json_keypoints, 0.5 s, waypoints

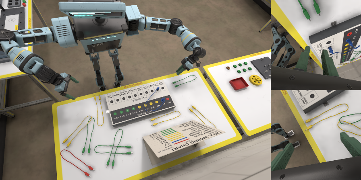R 473 -271 213, 15 45 -88, 95 -31 0, 110. L 501 494 148, 9 -55 -83, 81 -44 38, 28. Base. Camera 988 -89 1056, -42 20 -88, 32 95 7
{"right": {"points": [455.7, -324.9, 319.5, 411.5, -251.1, 213.6, 535.0, -291.8, 213.4]}, "left": {"points": [490.6, 560.4, 247.7, 520.8, 483.6, 157.3, 482.1, 504.7, 139.0]}, "base": [0.0, 0.0, 0.000]}

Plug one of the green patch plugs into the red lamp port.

{"left": {"points": [500.6, 626.6, 189.6, 532.5, 539.4, 110.0, 485.0, 539.4, 105.3]}, "base": [-0.1, 0.0, 0.000]}
